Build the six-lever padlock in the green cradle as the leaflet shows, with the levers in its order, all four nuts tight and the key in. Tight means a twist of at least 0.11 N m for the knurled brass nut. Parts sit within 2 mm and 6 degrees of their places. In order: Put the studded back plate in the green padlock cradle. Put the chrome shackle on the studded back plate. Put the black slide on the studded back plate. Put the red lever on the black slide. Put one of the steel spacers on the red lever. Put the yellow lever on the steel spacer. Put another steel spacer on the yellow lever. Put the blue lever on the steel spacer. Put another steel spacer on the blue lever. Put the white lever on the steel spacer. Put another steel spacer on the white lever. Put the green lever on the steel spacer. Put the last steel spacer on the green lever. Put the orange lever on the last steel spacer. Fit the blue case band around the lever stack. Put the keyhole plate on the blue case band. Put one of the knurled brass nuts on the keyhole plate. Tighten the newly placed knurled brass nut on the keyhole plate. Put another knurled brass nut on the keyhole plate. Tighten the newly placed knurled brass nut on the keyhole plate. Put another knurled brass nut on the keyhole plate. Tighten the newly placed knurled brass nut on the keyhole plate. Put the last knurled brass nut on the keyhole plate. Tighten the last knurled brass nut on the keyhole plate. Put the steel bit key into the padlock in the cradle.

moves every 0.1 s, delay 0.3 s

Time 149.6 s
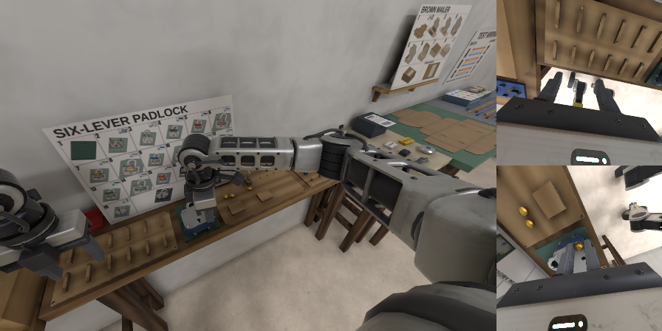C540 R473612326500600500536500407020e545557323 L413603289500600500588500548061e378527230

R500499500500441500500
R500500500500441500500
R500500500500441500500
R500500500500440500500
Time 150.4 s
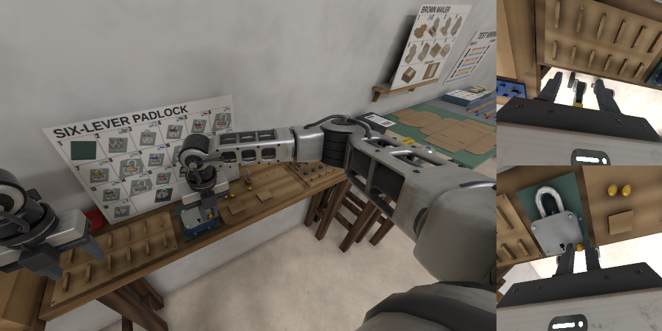C540 R473612326500600500583500555020e545551325 L413603289500600500588500548061e378527230

R499500500500559500500
R499500500500560500500
R499500500499560500500
R499500500500559500500
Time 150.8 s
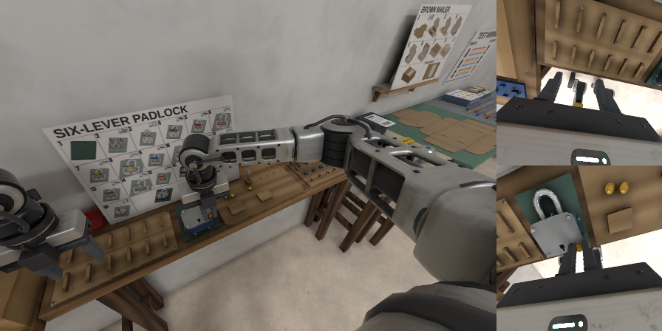C540 R473612326500600500595500530014e545552325 L413603289500600500588500548061e378527230

R499500500500559500500e500511497
R499500500500559501500
R499500500500559501500
R499500500500560500500
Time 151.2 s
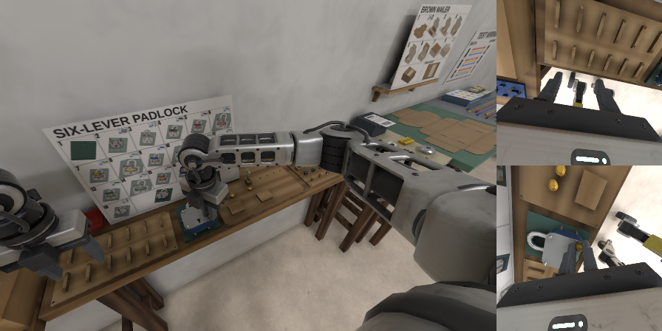C540 R473612326501600500583500444014e545554324 L413603289500600500588500548061e378527230

R499500500500560500500
R499500500500559500500
R499500500500559500500
R499500500501559500500
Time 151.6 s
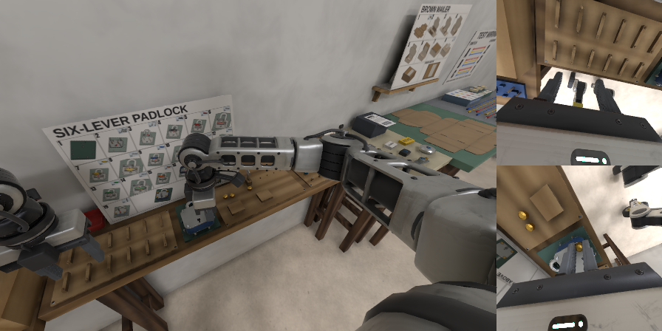C540 R473612326500600500508500400014e545559323 L413603289500600500588500548061e378526230

R499500501501559500500
R499500501500559500500
R499500501500555500500e498513493
R499500500500535500500
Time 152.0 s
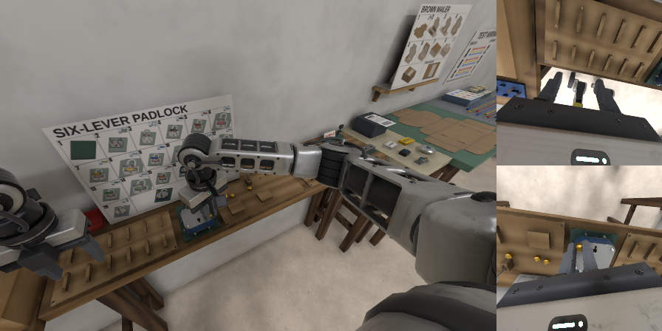C540 R473612326500600500427500431014e545562321 L413603289500600500588500548061e378526230

hold
R499500501500502500500
hold
R499500501501496500514
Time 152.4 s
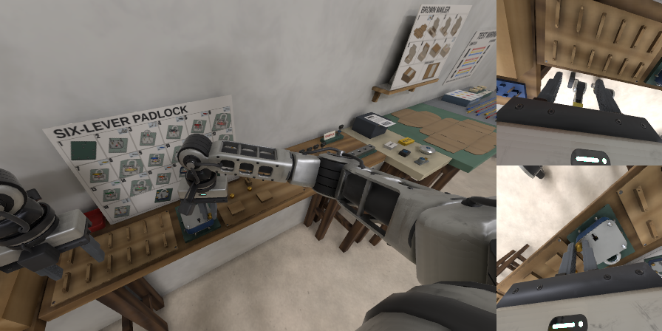C540 R473613326500600500400500498014e544567319 L413603289500600500588500548061e378527230

R499500501501475500506
R500500500500452500500
R501500500500442500500
R500500500500441500500
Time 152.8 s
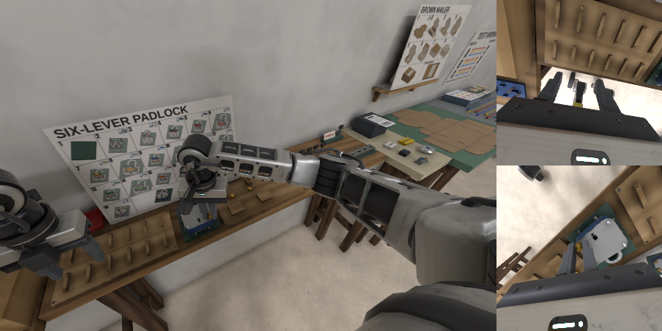C540 R473613326500600500400500499019e544567319 L413603289500600500588500548061e378527230

R500500500500441500500
R500500500499440500500
R500500500499440500500
R500500500500441500500
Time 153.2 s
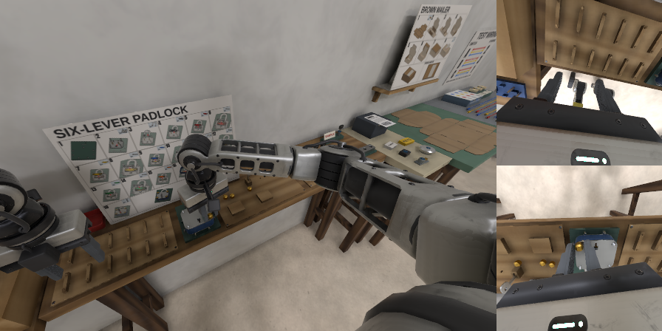C540 R473613326500600501431501428020e545563321 L413603289500600500588500548061e378527230

R500500500500441500500
R500500500500441500500
R500500501500441501500
R500500500499441500500
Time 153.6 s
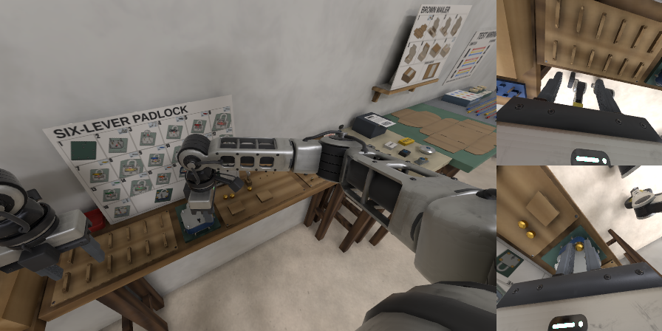C540 R473613326500600500514500401020e545558323 L413603289500600500588500548061e378527230

R500499500500441500500
R500499499500440500500
R501500500500440500500
R500500500500441500500
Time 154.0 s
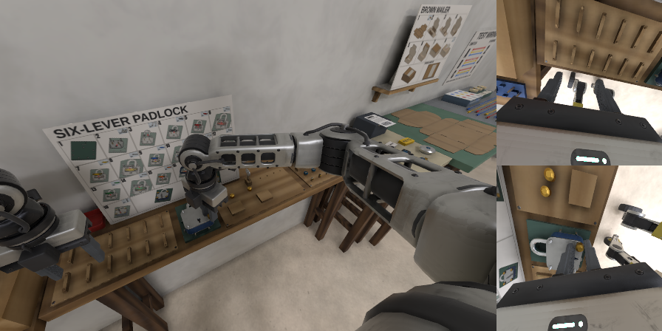C540 R473613326500600500586500449020e545555324 L413603289500600500588500548061e378527230

R500500500500441500500
R500500500500449500481
R500500500500491500500
R500500500500535500500
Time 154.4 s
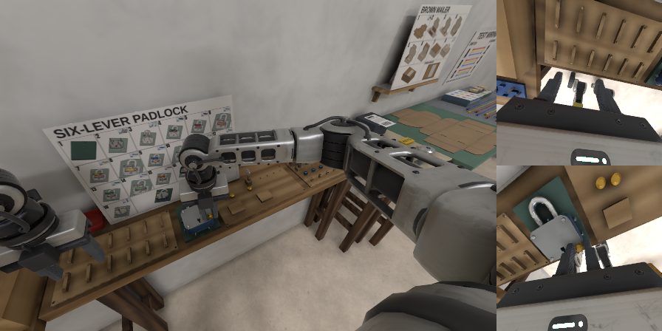C540 R473613326500600500593500536020e545551325 L413603289500600500588500548061e378527230

R500500500500555500500
R500500500500559500500
R499500500500560500500
R499500500500560500500
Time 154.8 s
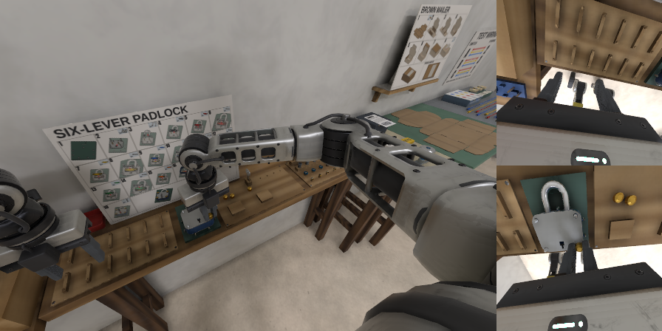C540 R473613326500600500586500550013e545551325 L413603289500600500588500548061e378527230

R499500500500559500500
R499500500500559500500e500511497
R499500501500560500500
R499500501500560500500
